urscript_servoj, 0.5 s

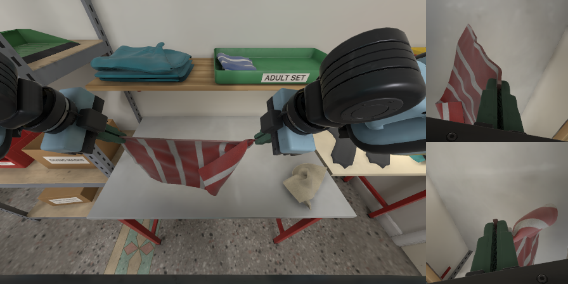R joints 112 39 -61 131 76 -99 -8, 448 -116 1055, 46 21 -86, -88 -1 -47, 3. L joints 97 55 -41 134 79 -102 -24, 450 231 1057, 47 -17 -86, 88 0 48, 3. Torso joints 394. Base. Head 0 46. Camera 200 0 1299, 70 0 -72, 0 -100 0
servoj([1.9587, 0.6846, -1.0612, 2.2896, 1.3184, -1.7304, -0.1380]) # right
rq_move(248) # right
servoj([1.6950, 0.9663, -0.7164, 2.3374, 1.3733, -1.7798, -0.4260]) # left
rq_move(249) # left
set_torso([0.394])
set_base([0.000, 0.000, 0.0000])
set_head([0.0016, 0.7989])

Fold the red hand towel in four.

servoj([1.8707, 0.7057, -1.1029, 2.3255, 1.2727, -1.6949, -0.1191]) # right
rq_move(242) # right
servoj([1.5898, 1.0046, -0.7439, 2.3752, 1.3340, -1.7237, -0.4214]) # left
rq_move(251) # left
set_head([0.0016, 0.7999])
